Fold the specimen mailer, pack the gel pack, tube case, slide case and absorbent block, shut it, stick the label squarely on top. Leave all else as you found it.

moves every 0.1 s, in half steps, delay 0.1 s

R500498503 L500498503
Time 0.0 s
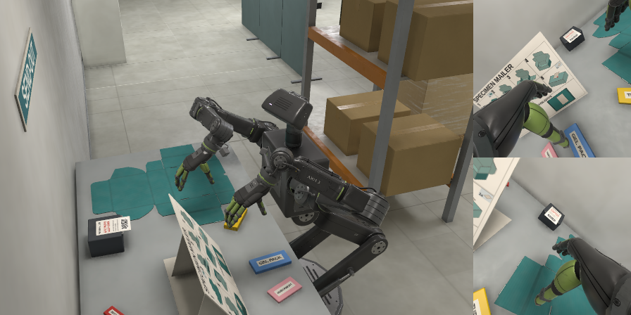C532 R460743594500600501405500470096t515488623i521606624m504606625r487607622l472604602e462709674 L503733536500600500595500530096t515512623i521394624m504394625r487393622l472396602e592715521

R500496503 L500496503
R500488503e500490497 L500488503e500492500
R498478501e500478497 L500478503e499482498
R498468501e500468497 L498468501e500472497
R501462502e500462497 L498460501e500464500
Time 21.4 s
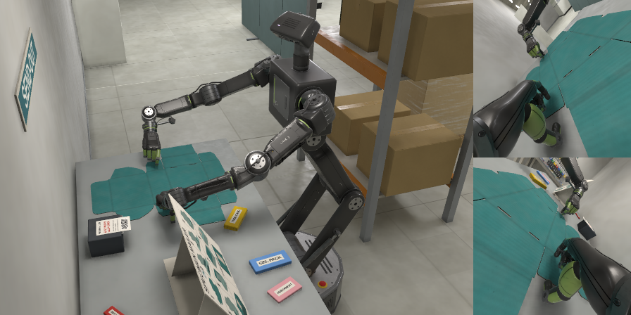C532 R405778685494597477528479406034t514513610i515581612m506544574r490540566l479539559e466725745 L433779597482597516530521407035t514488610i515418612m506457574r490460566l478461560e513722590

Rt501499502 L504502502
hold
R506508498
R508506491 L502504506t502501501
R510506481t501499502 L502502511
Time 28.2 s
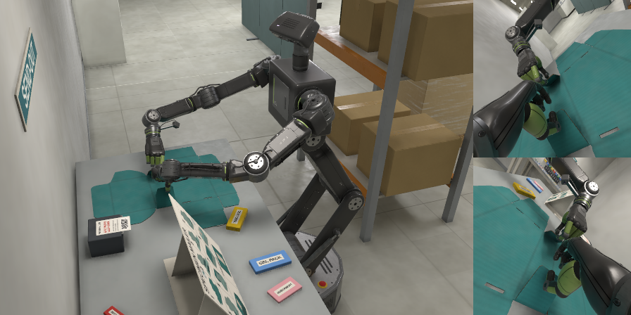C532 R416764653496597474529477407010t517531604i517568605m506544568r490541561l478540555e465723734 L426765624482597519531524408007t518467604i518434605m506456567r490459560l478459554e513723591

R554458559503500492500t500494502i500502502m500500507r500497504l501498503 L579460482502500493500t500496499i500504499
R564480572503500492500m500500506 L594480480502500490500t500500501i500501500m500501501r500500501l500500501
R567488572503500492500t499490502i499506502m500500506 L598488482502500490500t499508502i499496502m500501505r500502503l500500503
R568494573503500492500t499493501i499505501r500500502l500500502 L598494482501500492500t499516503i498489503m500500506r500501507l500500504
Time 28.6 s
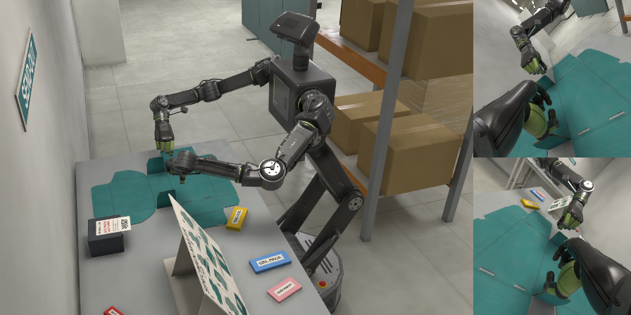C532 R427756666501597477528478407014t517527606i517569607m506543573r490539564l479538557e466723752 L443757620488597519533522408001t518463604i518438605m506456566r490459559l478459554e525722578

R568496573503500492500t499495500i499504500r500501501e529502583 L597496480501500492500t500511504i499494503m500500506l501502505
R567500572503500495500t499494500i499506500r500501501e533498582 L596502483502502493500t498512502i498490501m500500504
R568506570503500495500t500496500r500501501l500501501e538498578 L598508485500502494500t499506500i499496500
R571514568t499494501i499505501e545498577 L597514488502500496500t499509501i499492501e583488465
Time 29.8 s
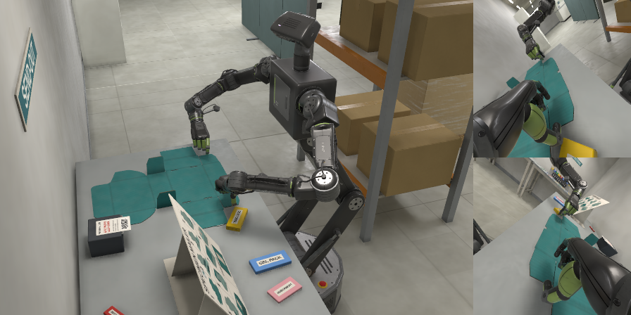C532 R460773698506598480527479406035t515512611i515581612m506543574r490540566l479539559e489726791 L488774614493598520534521408035t515488611i515419612m506457574r490459566l479461559e567722562

hold
hold
hold
hold
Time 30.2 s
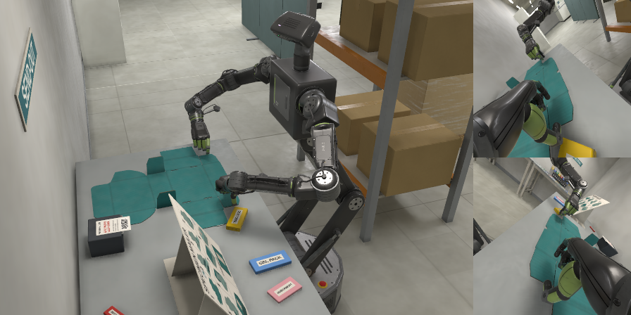C532 R460773698506598480527479406035t515512611i515581612m506543574r490540566l479539559e489726791 L488774614493598520534521408035t515488611i515419612m506457574r490459566l479461559e568722561

R498500501 L497498500
hold
hold
hold
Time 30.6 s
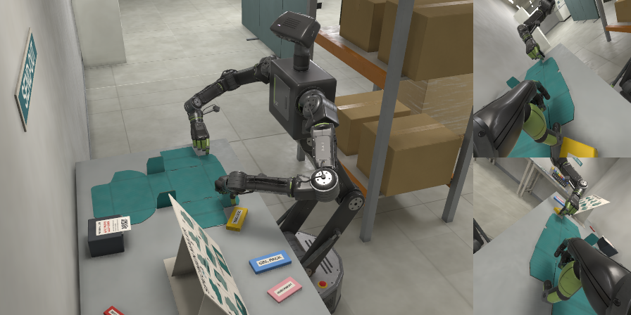C532 R460773698506598480527479406035t515512611i515581612m506543574r490540566l479539559e489726791 L488774614493598520534521408035t515488611i515419612m506457574r490459566l479461559e567723562

R502506499 L503506500
R503514497 L500516497
R503518497 L499518498
R500518497 L499518498
R502518496 L500520497
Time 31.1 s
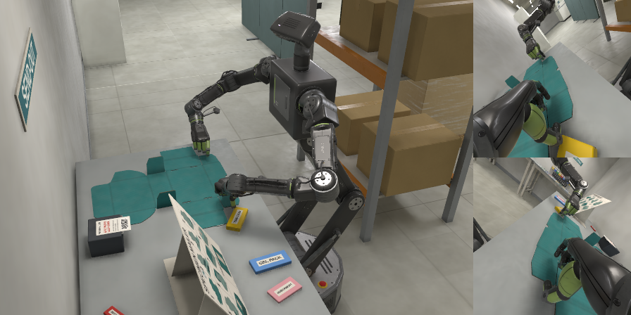C532 R460776697506598480527479406035t515512611i515581612m506543574r490540566l479539559e490728790 L487776614493598520534521408035t514488611i515419612m506457574r490459566l479461559e567724562

R503516495 L499520498
R503508492 L498508504
R507506489 L498504513
R507504484 L494504518
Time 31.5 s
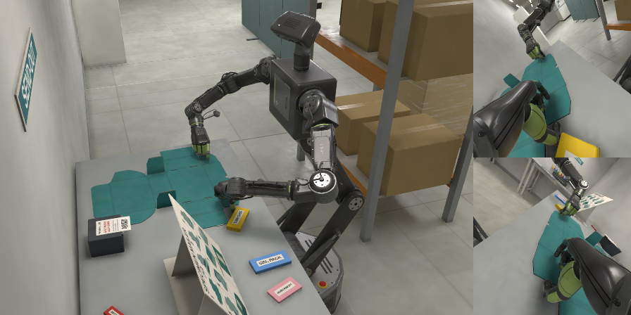C532 R460779696506598480527479406034t515513610i515581612m506543574r490540566l479539559e489729789 L487780613493598520534521408035t515487610i515419612m506457574r490459566l479461559e566725563

R507504484 L494502518
R508504488t500500501 L497502515
Rt500502501
R506506492 Lt500497500
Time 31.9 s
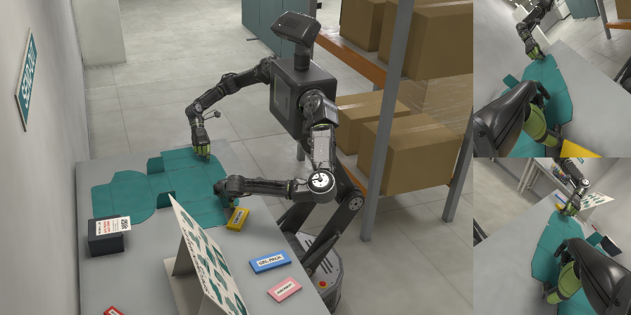C532 R461778694505598481527480406037t515510611i515581612m506543574r490540566l479539559e489730788 L486779615493598519534520408038t515490611i515419612m506457574r490459566l479461559e565726563

Rt500504501 Lt500496500
R506506492 Lt500495500
R508498493490500495500t499505500 L501496510510502502500
R506488495484500493500 L501486510517502504500t499494500e507498499
R506480495481500493500t499507499 L499478508521500506500
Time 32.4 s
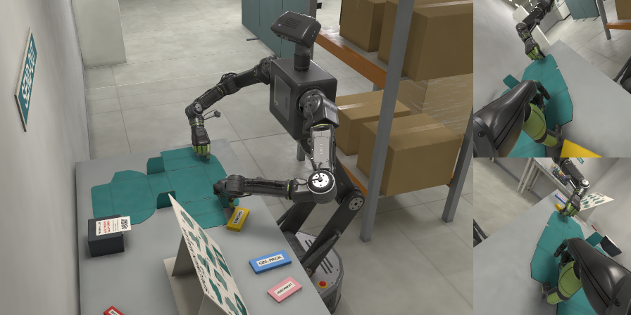C532 R461778694506598480527479406038t515509612i515581612m506543574r490540566l479539559e489730788 L486779615493598520534521408038t515490612i515419612m506457574r490459566l479461559e565726563

R506474495478500493500t500508498 L501472507522500507500t499493498
R508472493475498492500 L503472510523500509500t499492498
R508470491476498494500t500509497 L502470514522500507500t500491497
R513458475t500510497 L495458528t500490497
